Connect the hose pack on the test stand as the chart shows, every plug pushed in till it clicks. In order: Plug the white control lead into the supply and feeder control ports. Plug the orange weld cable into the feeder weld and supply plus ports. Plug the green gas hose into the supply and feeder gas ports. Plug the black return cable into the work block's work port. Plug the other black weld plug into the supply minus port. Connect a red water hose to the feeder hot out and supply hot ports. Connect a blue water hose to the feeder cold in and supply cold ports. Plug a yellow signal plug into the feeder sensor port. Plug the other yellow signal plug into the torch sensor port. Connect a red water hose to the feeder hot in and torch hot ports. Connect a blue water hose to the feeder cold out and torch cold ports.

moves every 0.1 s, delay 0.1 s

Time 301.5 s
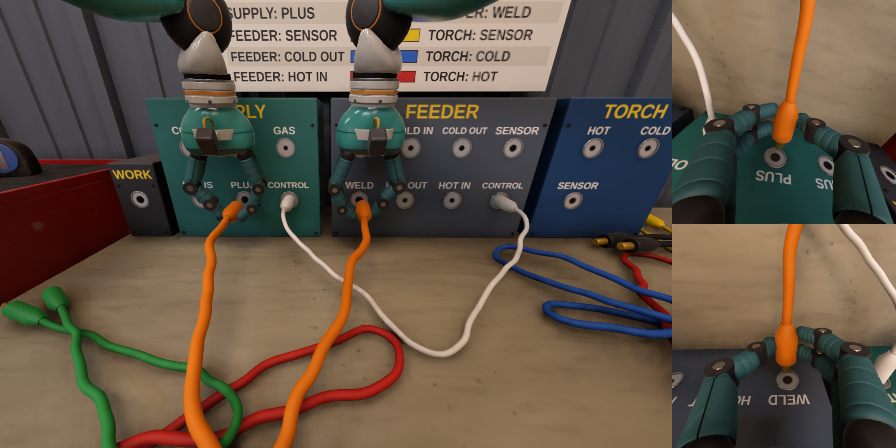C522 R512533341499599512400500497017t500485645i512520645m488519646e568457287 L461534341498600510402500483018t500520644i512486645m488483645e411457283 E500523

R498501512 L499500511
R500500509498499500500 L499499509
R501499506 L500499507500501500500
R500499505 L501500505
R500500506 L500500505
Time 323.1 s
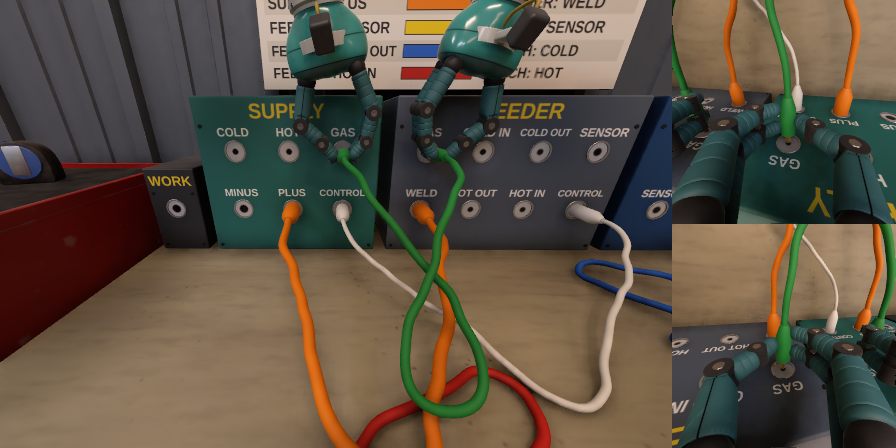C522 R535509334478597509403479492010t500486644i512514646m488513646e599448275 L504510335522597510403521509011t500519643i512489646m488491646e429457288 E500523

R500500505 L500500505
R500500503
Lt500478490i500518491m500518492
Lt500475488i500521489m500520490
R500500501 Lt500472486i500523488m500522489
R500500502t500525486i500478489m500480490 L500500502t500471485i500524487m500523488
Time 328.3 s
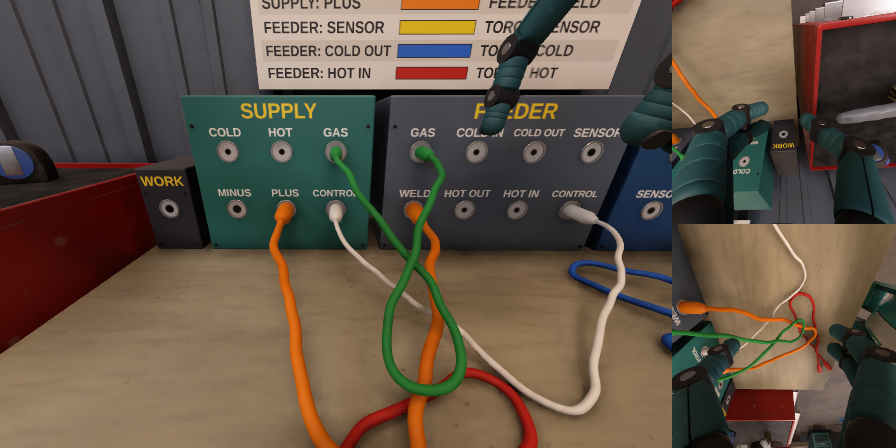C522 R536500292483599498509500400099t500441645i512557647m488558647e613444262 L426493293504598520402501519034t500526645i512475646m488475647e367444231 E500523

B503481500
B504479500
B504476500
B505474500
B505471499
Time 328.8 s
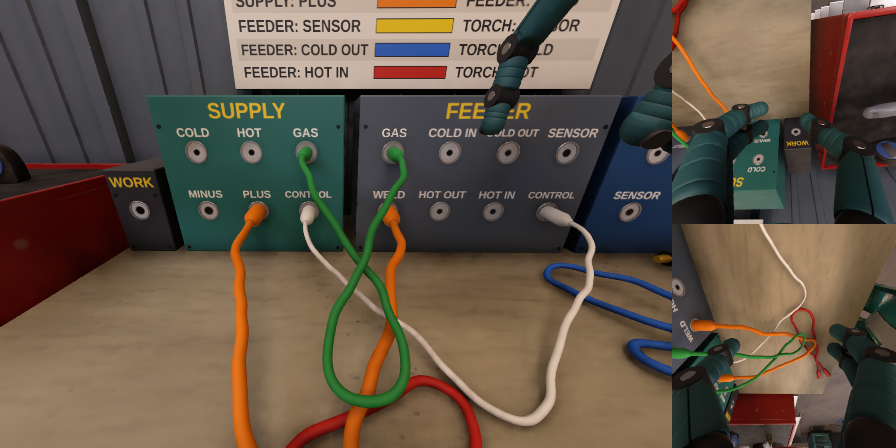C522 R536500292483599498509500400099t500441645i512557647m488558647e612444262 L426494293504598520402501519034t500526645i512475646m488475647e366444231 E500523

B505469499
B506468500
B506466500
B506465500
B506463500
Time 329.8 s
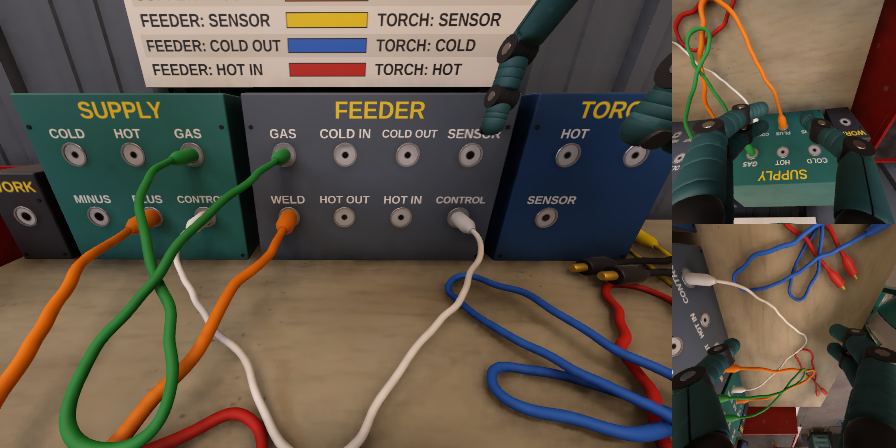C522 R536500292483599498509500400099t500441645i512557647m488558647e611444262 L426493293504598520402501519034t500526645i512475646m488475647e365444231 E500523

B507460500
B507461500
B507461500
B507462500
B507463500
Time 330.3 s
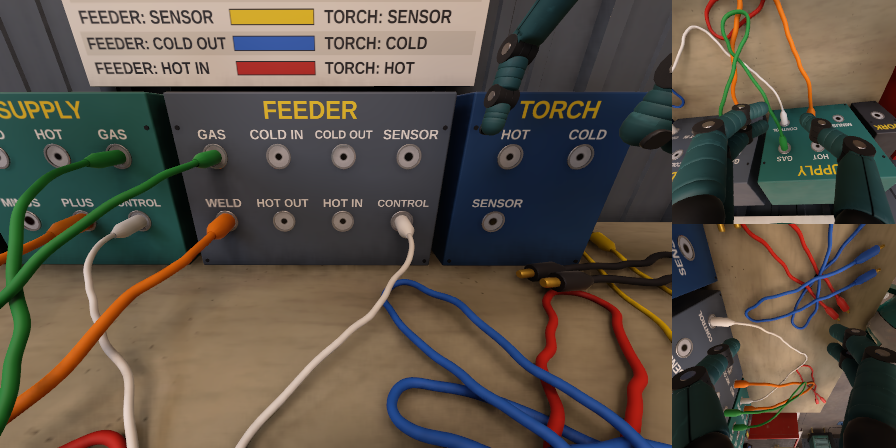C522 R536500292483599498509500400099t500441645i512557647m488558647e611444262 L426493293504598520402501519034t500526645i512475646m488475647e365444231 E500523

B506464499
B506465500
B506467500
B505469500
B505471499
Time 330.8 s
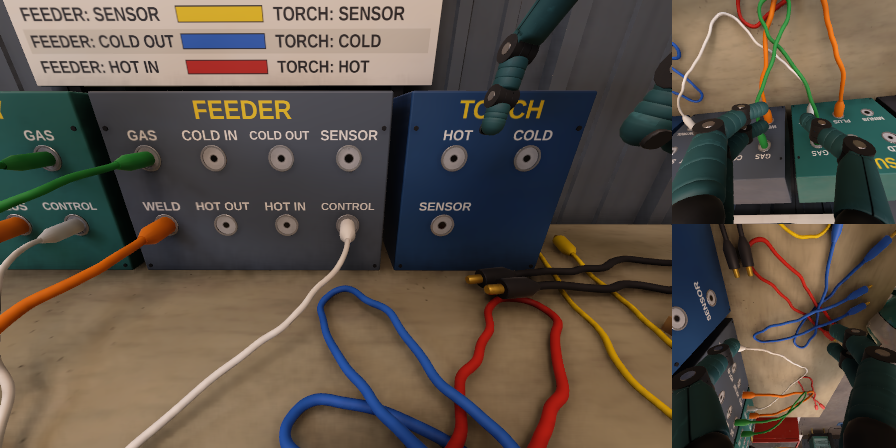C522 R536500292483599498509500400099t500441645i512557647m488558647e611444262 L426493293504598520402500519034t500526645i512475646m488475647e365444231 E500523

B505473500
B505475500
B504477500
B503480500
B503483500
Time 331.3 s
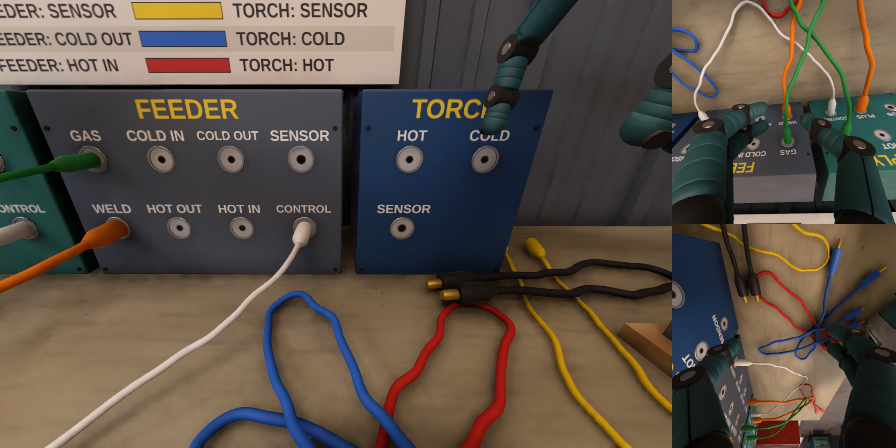C522 R536500292483599498509500400099t500441645i512557647m488558647e612444262 L426493293504598520402500518034t500526645i512475646m488475647e366444231 E500523

B503486500
B502489500
B501492500
B501494500
hold
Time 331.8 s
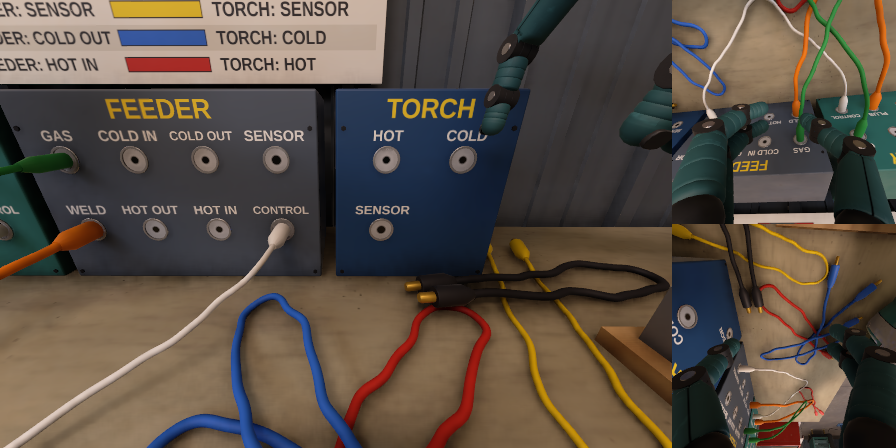C522 R536500292483598498509500400099t500441645i512557647m488558647e613444262 L426493293504598520402500518034t500526645i512475646m488475647e367444231 E500523

hold
hold
hold
hold
hold
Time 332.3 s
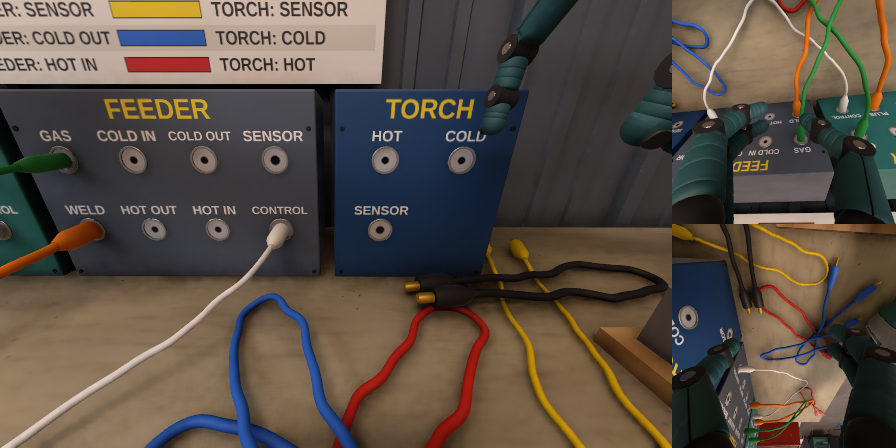C522 R536500292483599498509500400099t500441645i512557647m488558647e613444262 L426493293504598520402501519034t500526645i512475646m488475647e367444232 E500523

R500508503
R499518505
R499529508
R499537511
R499545514
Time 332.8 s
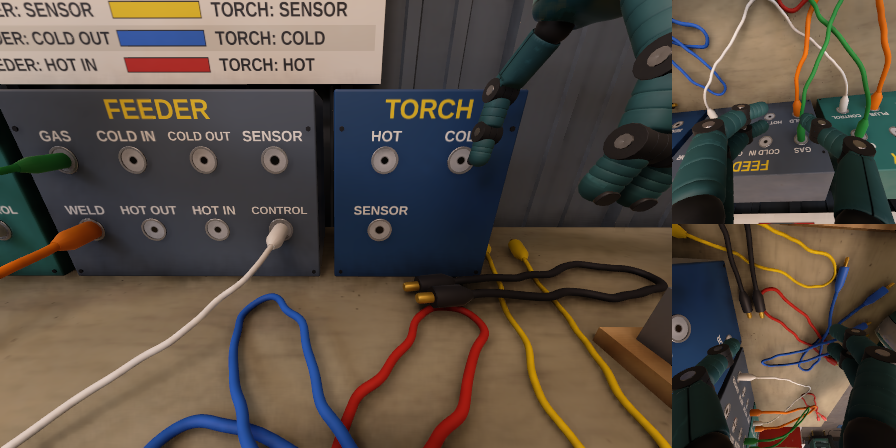C522 R536509295483599498510499400099t500441645i512557647m488558647e613448264 L426493293504598520402501518034t500526645i512475646m488475647e367444232 E500523

R498550515e494522511
R498547514e494520510
R498539512
R499530509
R500520506
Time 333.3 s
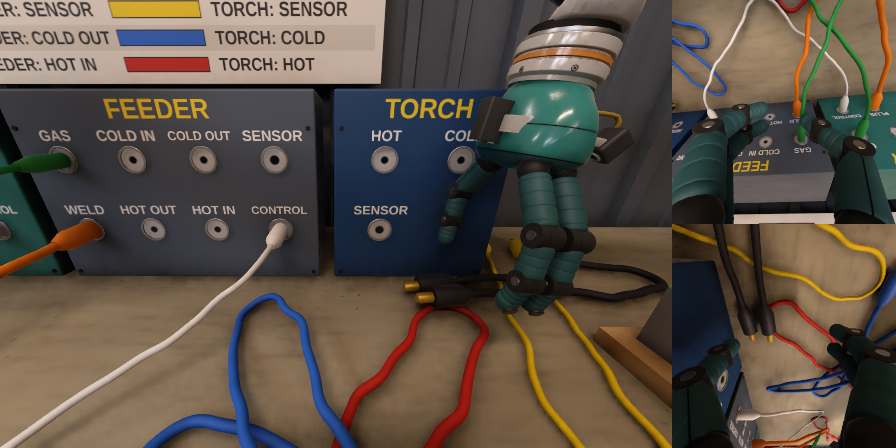C522 R535532302483599497510499400099t500441645i512558647m488558647e610459270 L426493293504598520402501518034t500526645i512475646m488475647e367444232 E500523

R500510503
hold
hold
hold
R497504501501502498500t500492500i500508499m500508499
R494508503501505496500
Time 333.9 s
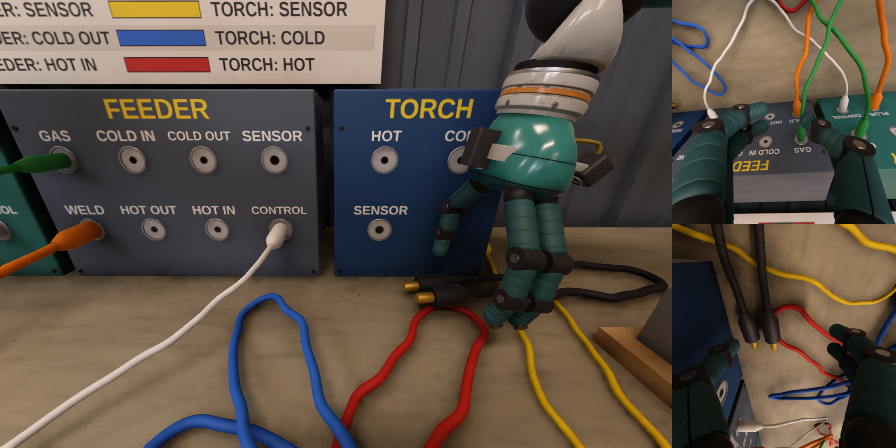C522 R535536303483599498510500400099t500441645i512558647m488558647e609462271 L426493293504598520402501518034t500526645i512475646m488475647e367444232 E500523

R493510503501506495500
R494511503501506495500i500503500
R497514502500504496500m500501500
R499516501
R500517500
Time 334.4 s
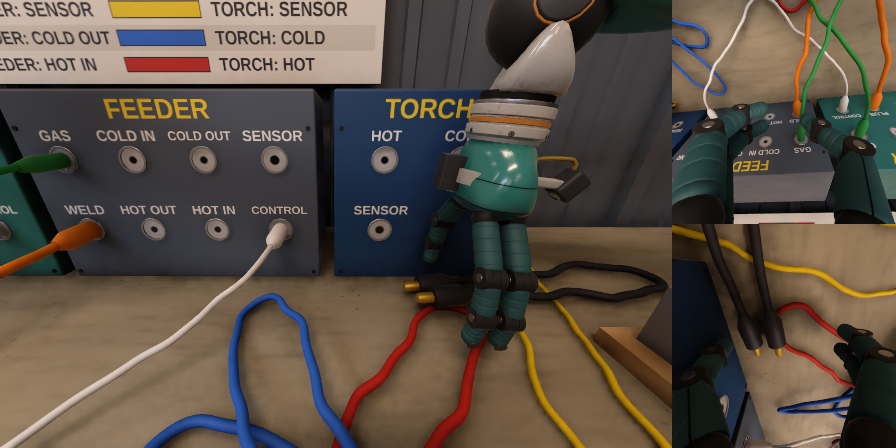C522 R532542305491600500501500400115t500433645i512566646m488565646e603465275 L426493293504598520402501518034t500526645i512475646m488475647e367444232 E500523

R499515499t500503500i500497500m500497500
R500509499t500506501i500496501m500495501
R500503498t500513502i500491502m500490502
R500501496t500503501i500498501m500497501
R500501496t500509501i500491501m500489502
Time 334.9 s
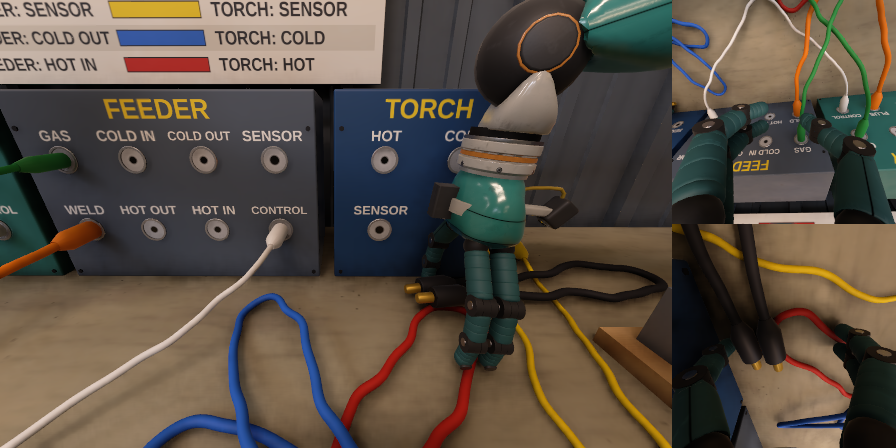C522 R532548304491600500500500400107t500439646i512562647m488564646e602468276 L426493293504598520402501519034t500526645i512475646m488475647e367444232 E500523

R500501497t500519501i500484501m500481502
R500501496t500526500i500479501m500477502
R500502496t500529497i500477499m500472500
R501502497t500524496i500479498m500474499e500497500
R501503498t500520495i500481497m500475497
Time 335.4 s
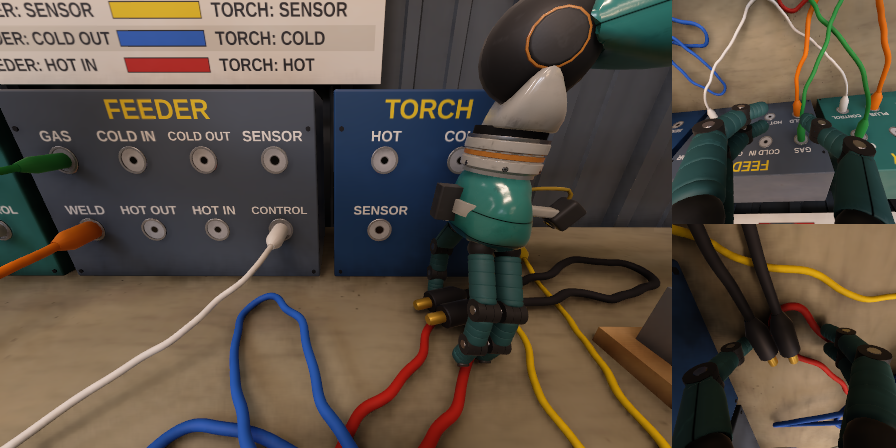C522 R532547302491600499501499400072t500460647i512546649m488552648e603468276 L426493293504598520402501518034t500526645i512475646m488475647e367444232 E500523

R501503499t500514495i500484496m500477496
R501502499t500481500i500508499m500499499
R501502499t500482502i500505500m500496500
R501502498t500471501i500516500m500507500
R501501497t500476499i500509500m500509500
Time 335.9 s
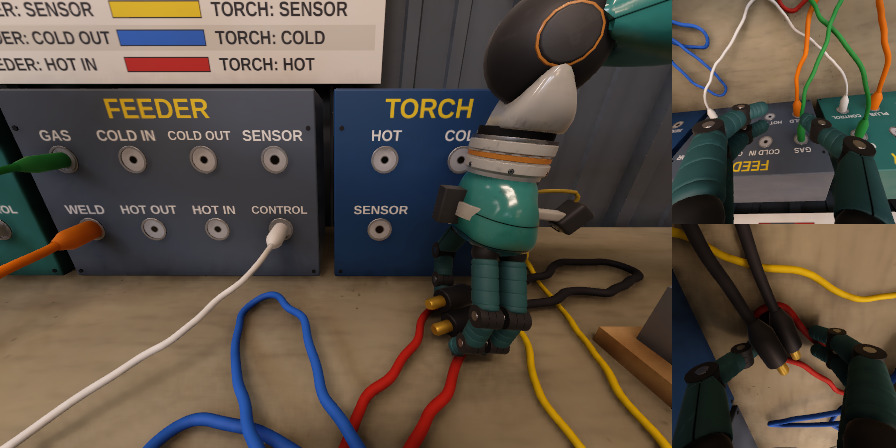C522 R532547301491600500500500400056t500465645i512537647m488538646e603467275 L426493293504598520402501519034t500526645i512475646m488475647e367444232 E500523

R501494498t500478498m500511500
R501485500t500499500i500494500m500497501
R501479503500499501500t500503501i500488500m500488500
R502481504500498501500t500507501i500488500m500488500
R502487506500497502500t500503501i500488500m500488500
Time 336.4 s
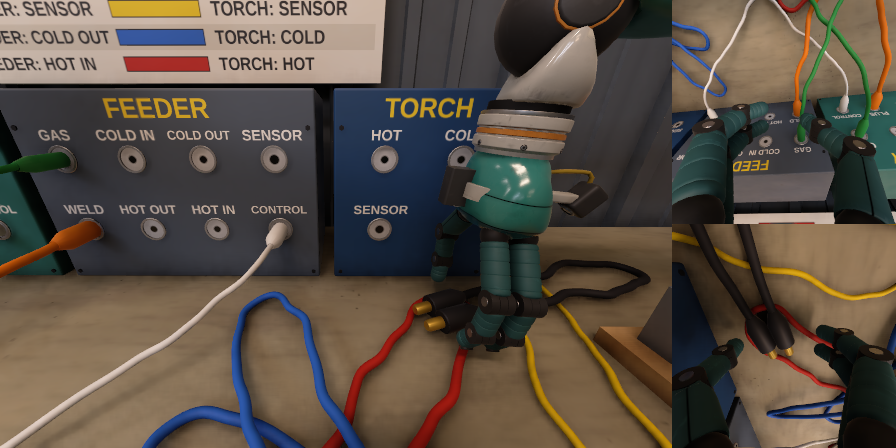C522 R532542300490600500501500400075t500448645i512540647m488539647e605464274 L426493293504598520402501519034t500526645i512475646m488475647e367444232 E500523

R502492508500497503500t500509500i500496499m500496499
R503495507500497503500t500525498i500487497m500487497
R503496507500497502500t500507500i500495500m500496500
R503496507500496502500t500509500m500498501
R503497506500496502500t500504501
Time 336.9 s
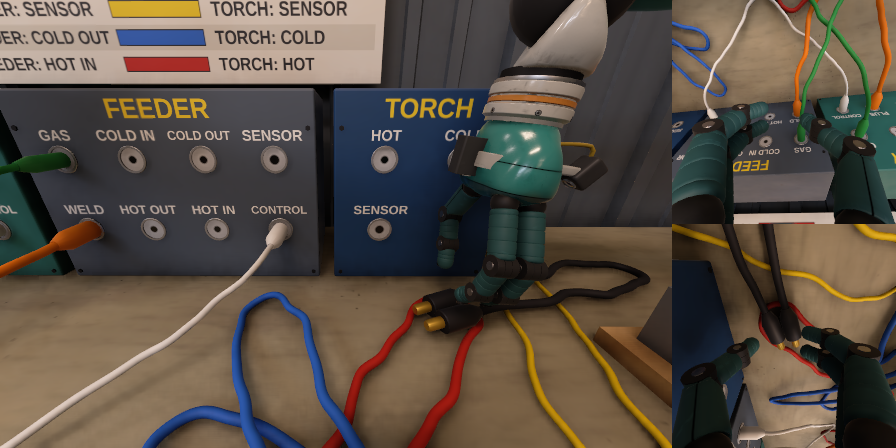C522 R534537304486599500506501400042t500466645i512526645m488524645e607463273 L426493293504598520402501519034t500526645i512475646m488475647e367444232 E500523

R503497506500497502500t500505501
R503497506499497502500t500505500
R502498504t500504499i500497499m500497499
R500499501500500501500t500517495i500488497m500488497
R500500500t500502500i500501500m500501500
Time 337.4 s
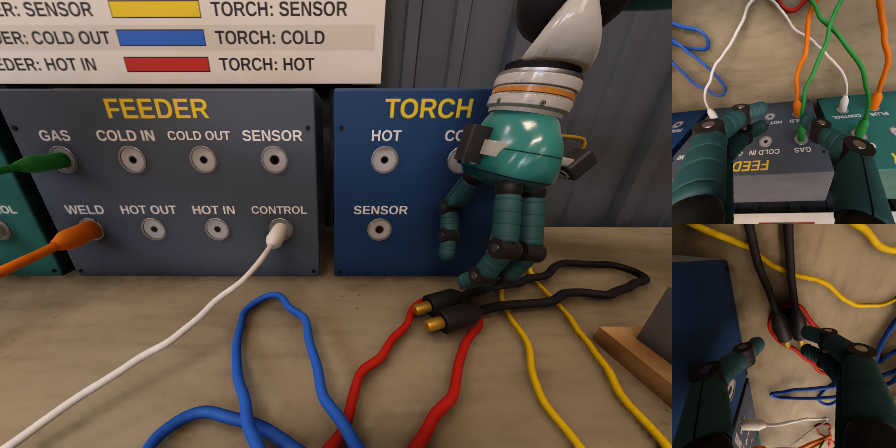C522 R535535307483599498512500401039t500470645i512526646m488526646e608463272 L426493293504598520402501519034t500526645i512475646m488475647e367444232 E500523

Rt500499501i500503501m500503501
R500501500500499500500t500498503i500502502m500502502
R498507501501493500500t500503500i500497500m500497500
R497514502502487500500t500502500i500497500m500497500
R497520502502486501500t500508498i500494499m500494499e495509504
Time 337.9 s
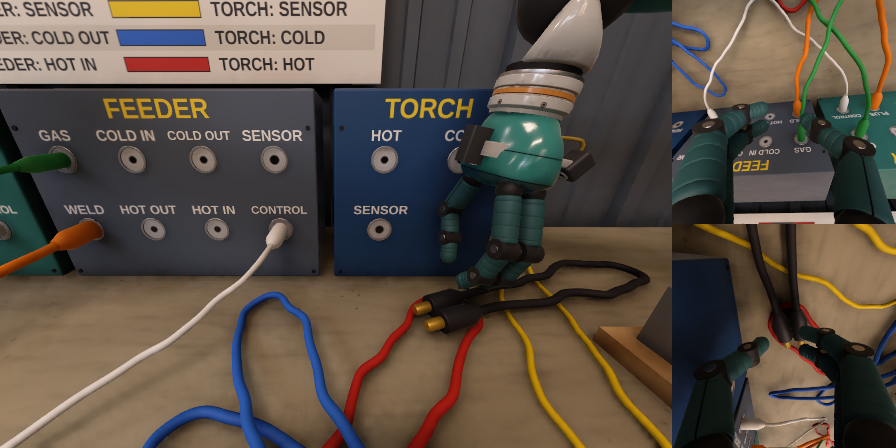C522 R535537307482598498516501401030t500476646i512523647m488523647e608464272 L426493293504598520402501519034t500526645i512475646m488475647e367444232 E500523

R496523502502488501500t500500501i500500501m500500501
R496522500t500499500i500501500m500501500
R497519499501498500500t500497501i500504501
R499515497t500504500i500503501m500498501
R500510497m500504502
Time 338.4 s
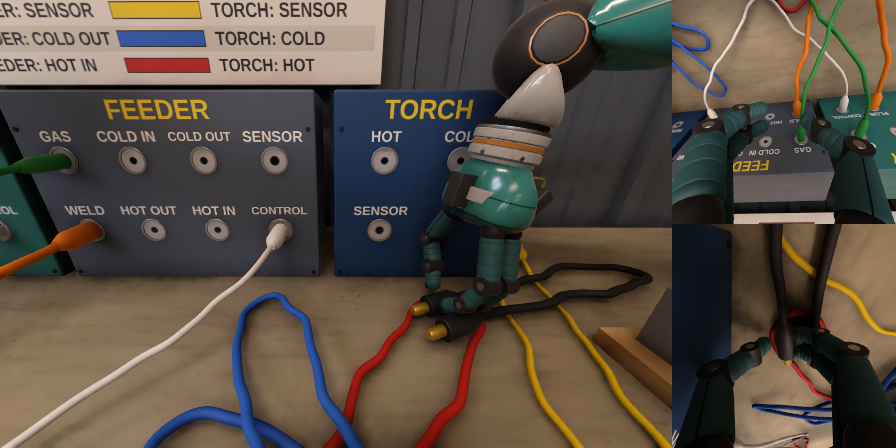C522 R533546308482598498532504405023t500477645i512518645m488517645e605469274 L426494293504598520402501519034t500526645i512475646m488475647e367444232 E500523

Rt500505500
Rt500505498i500500501m500500501
Ri500499500m500499500
Rm500498500
hold
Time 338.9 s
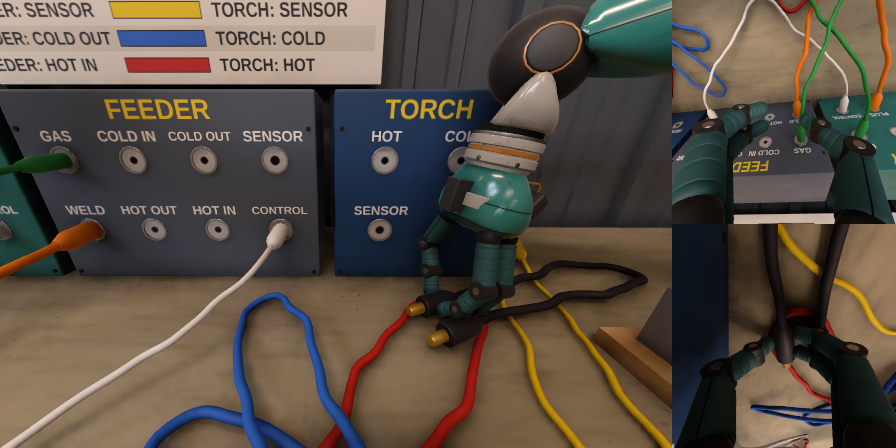C522 R532547308482598498533504406019t500481645i512517645m488517645e605469274 L426494293504598520402501519034t500526645i512475646m488475647e367444232 E500523

hold
hold
Rt500502499m500499500
Rt500501500m500501500
Rt500499500i500502500m500502500
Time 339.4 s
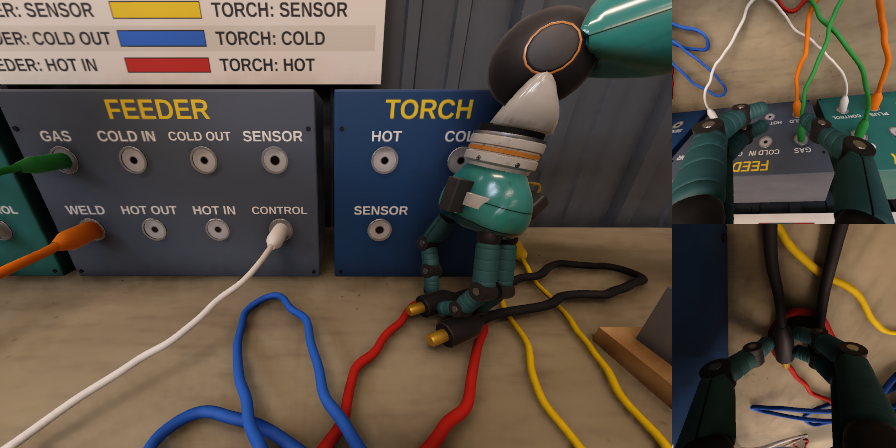C522 R532547308482598498533504406019t500480645i512517645m488516645e605469274 L426494293504598520402501519034t500526645i512475646m488475647e367444232 E500523

Rt500497500i500504500m500504500
Rt500497500m500505501
Ri500504501
Ri500505501
Ri500505501m500505502
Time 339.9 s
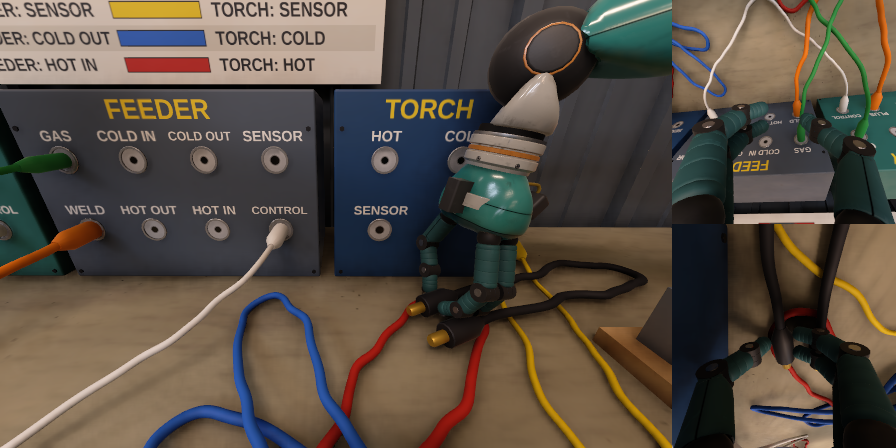C522 R532547308482598498533504406023t500477645i512517644m488517644e605469274 L426493293504598520402501519034t500526645i512475646m488475647e367444232 E500523

R503500499i500506501m500506502
R503490499m500506502
R497484498i500505502m500506502
R489485495t500499500i500501501m500502501
R483495494
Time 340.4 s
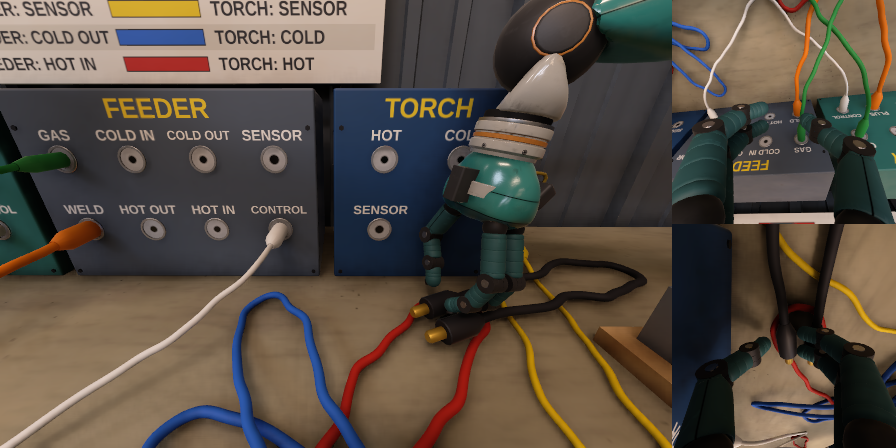C522 R532543307482598498532504405029t500477645i512523646m488523646e605467274 L426493293504598520402501519034t500526645i512475646m488475647e367444231 E500523

R483505495t500499500
R487512496t500499500i500500501
R493515497i500501500
R500513499m500501500
R508508502e504500498
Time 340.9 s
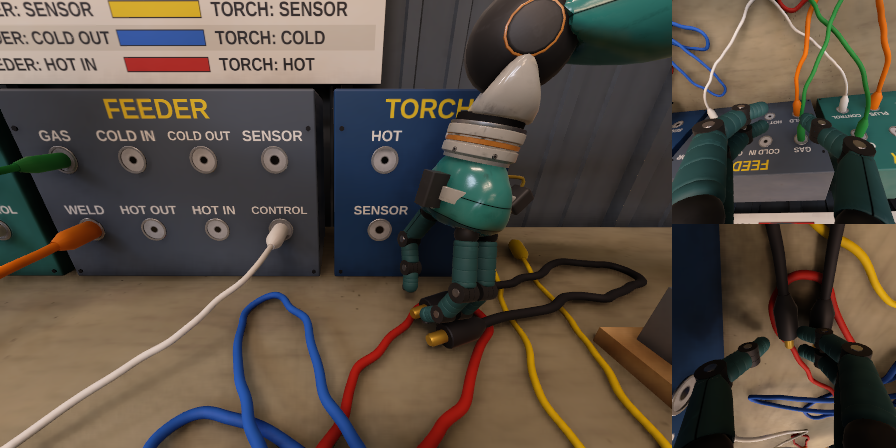C522 R525545305482598498532504405030t500475645i512522646m488523646e601469277 L426493293504598520402501519034t500526645i512475646m488475647e367444231 E500523

R515506505i500503501
R518505506
R515505505
R511506503i500503501
R505504501
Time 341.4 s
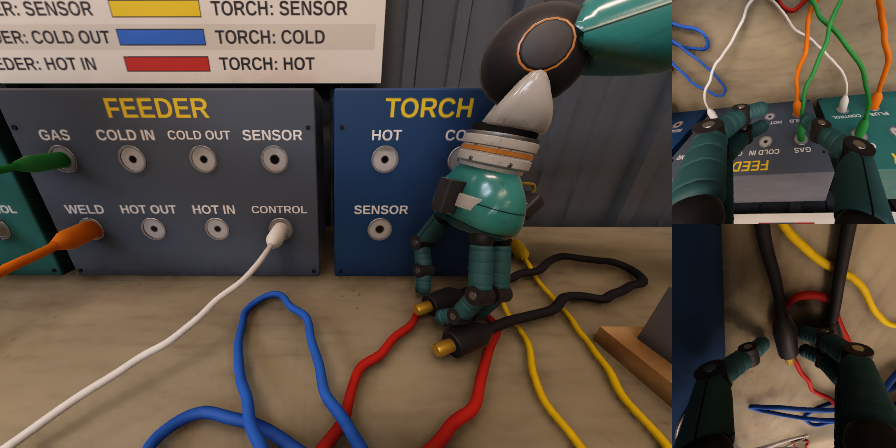C522 R531547307482598498532504405031t500475645i512523646m488524646e604469275 L426493293504598520402501519034t500526645i512475646m488475647e367444232 E500523

Ri500502501
hold
hold
hold
R502503499500497500500m500501501
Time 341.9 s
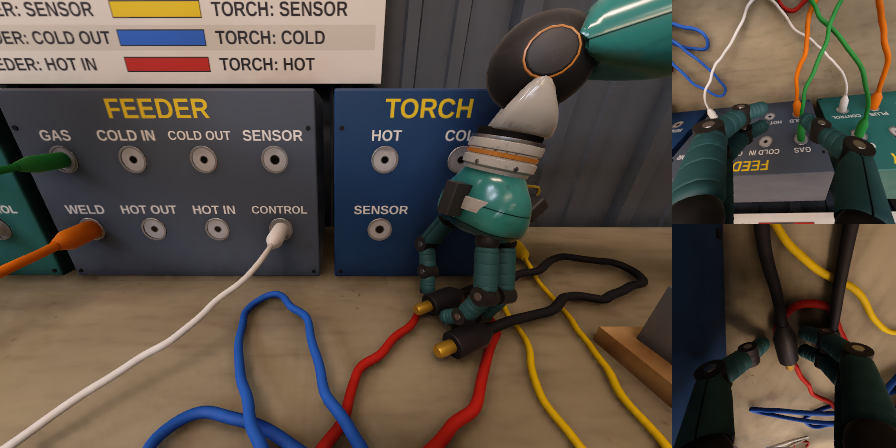C522 R532548307482598498532504405031t500475645i512524646m488523646e605469274 L426493293504598520402501519034t500526645i512475646m488475647e367444232 E500523

R502502499500494500500
R502502499500494500500
R502501500500494500500
hold
hold
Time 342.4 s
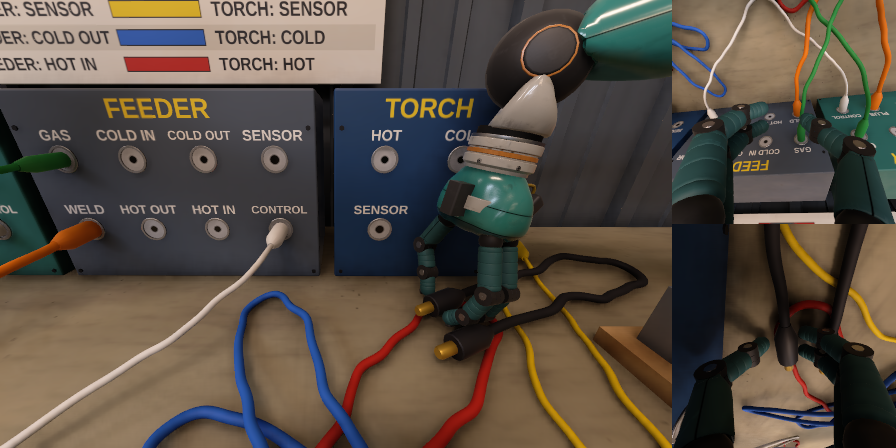C522 R532547307482598496540504408031t500475645i512524647m488523647e605469275 L426493293504598520402501519034t500526645i512475646m488475647e367444232 E500523

hold
Rt500505500i500495500m500495500
Ri500494500
Rt500505500m500494500
R500502500t500505500i500494500m500501500
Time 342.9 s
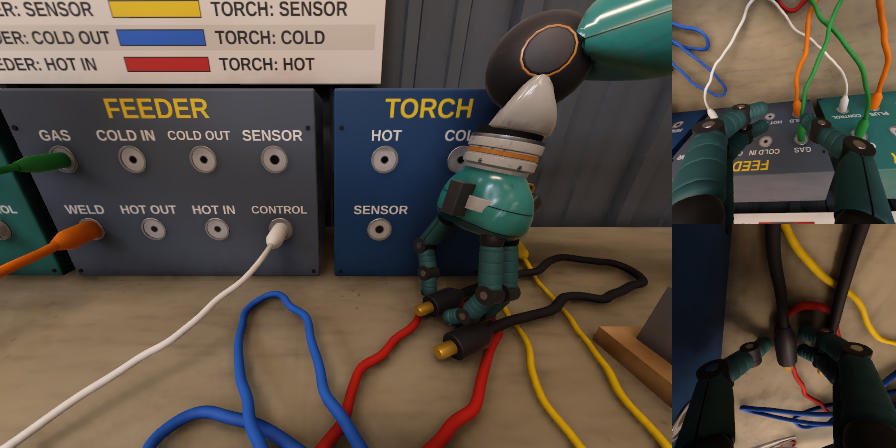C522 R532547307482598496541504409026t500478645i512522647m488521647e605470275 L426493293504598520402501519034t500526645i512475646m488475647e367444232 E500523

Rt500505500i500494500
Rt500499500i500494500
Rt500501499i500498499m500498499
Rt500513495i500490496m500487496
Rt500527487i500481492m500478492
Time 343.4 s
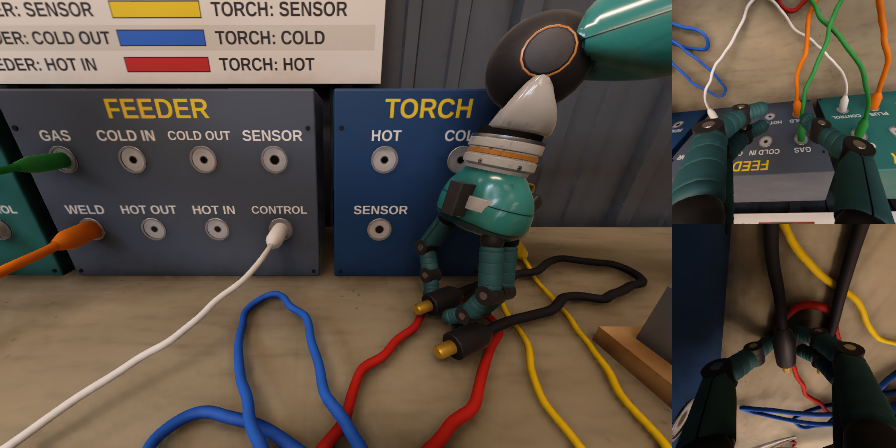C522 R532547307482598496541504409021t500481646i512517647m488521647e604470275 L425493293504598520402501518034t500526645i512475646m488475647e367444232 E500523

Rt500534481i500475488m500474489
Rt500532481
Rt500531482i500475488
Rt500526486i500479491m500479491
Rt500508497i500491497m500489496
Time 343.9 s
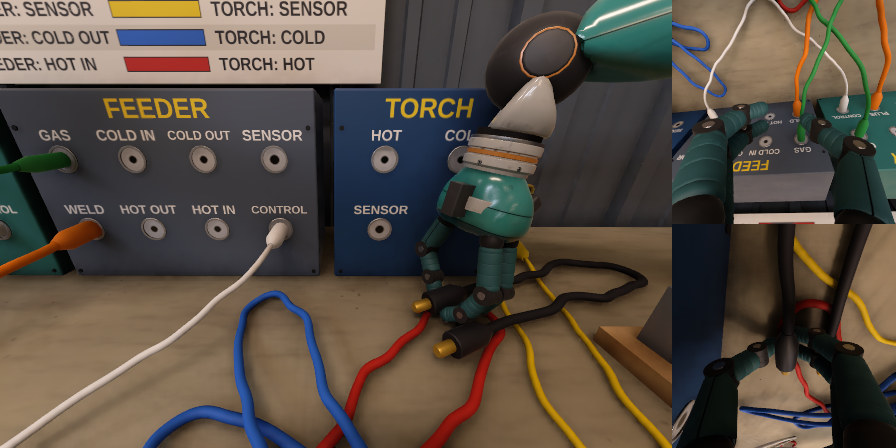C522 R532548307482598496541504409000t500498638i512506642m488509643e605470275 L426493293504598520402501519034t500526645i512475646m488475647e367444232 E500523

R500499500t500504500i500493498m500493498
Rt500500502i500496500m500497500
Rt500500502i500497500m500497500
Rt500501501i500496499m500496499
R500499500t500502500i500495498
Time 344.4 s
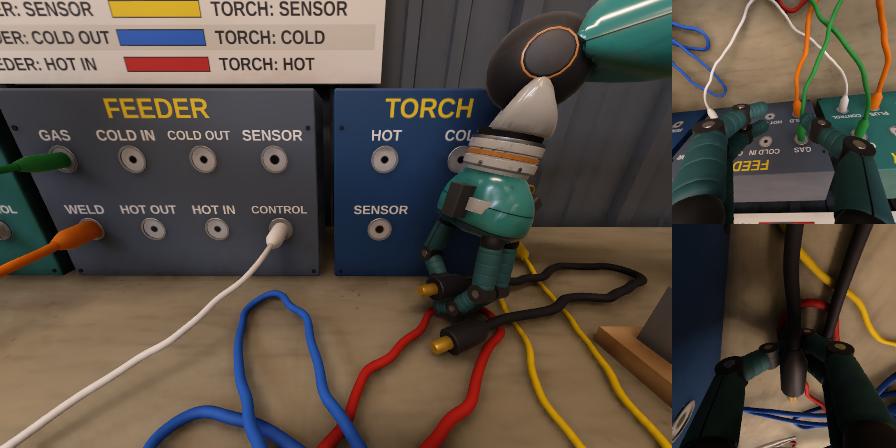C522 R532548307482598496541504409000t500501639i512504643m488505643e605470274 L426493293504598520402501519034t500526645i512475646m488475647e367444232 E500523

Rt500503500i500494498m500494498
hold
hold
Rt500504498i500493497m500493497
hold
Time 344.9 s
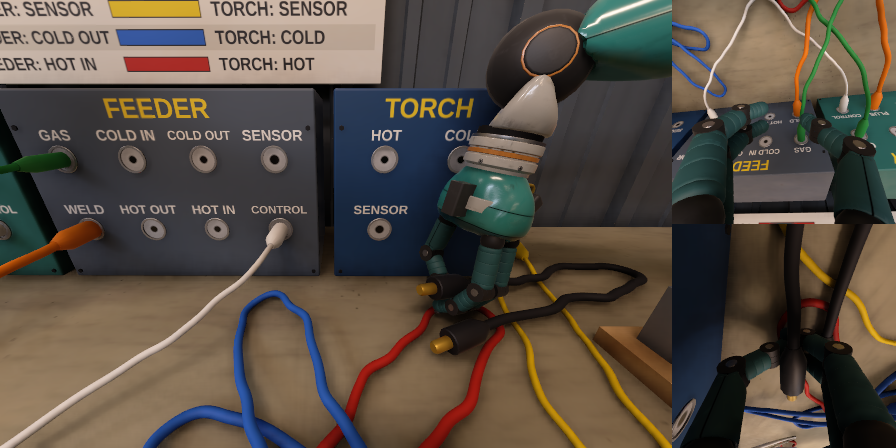C522 R532547307482598496541504409000t500501640i512504644m488505644e605470274 L426493293504598520402501518034t500526645i512475646m488475647e367444232 E500523

Rt500501500i500495498m500495498
Rt500489504i500507501m500506501
Rt500476505i500519502m500518502
Rt500473505i500522502m500521502
Rt500476504i500518502m500519502
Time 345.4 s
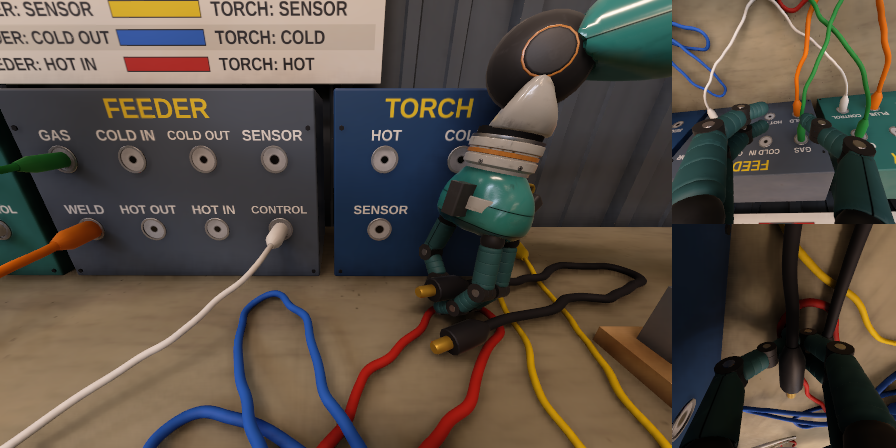C522 R532547307482598496541504409000t500494642i512509645m488510645e605470274 L426493293504598520402501519034t500526645i512475646m488475647e367444232 E500523

Rt500480503m500515501
Rt500484501i500504500m500513500
Rt500490501m500511500
Rt500501500m500508500
Rt500505500
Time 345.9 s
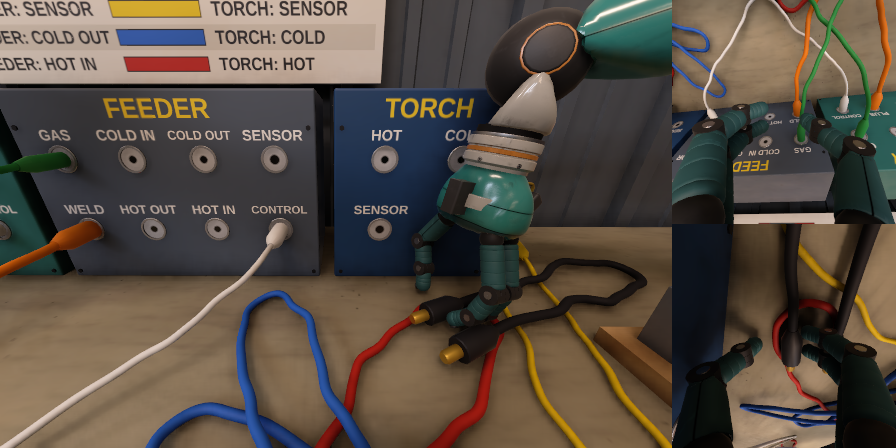C522 R532547307482598496541504409044t500466646i512527647m488529646e605469274 L426493293504598520402501519034t500526645i512475646m488475647e367444232 E500523

Rt500506500m500504501
Rm500503501
Rm500502501
Rm500501501
Rm500501501
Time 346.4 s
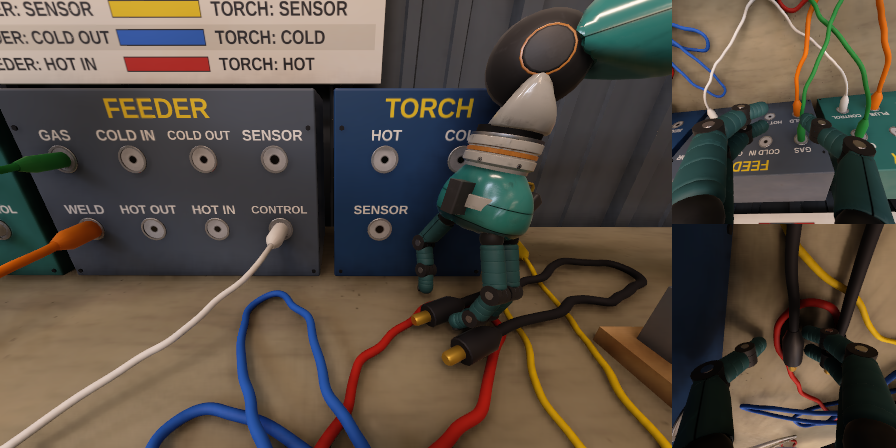C522 R532547307482598496541504409040t500472646i512527647m488530646e605469275 L426493293504598520402501519034t500526645i512475646m488475647e367444232 E500523

Rm500501501
Rm500501501
Rm500501500
Rm500501500
Rm500501500
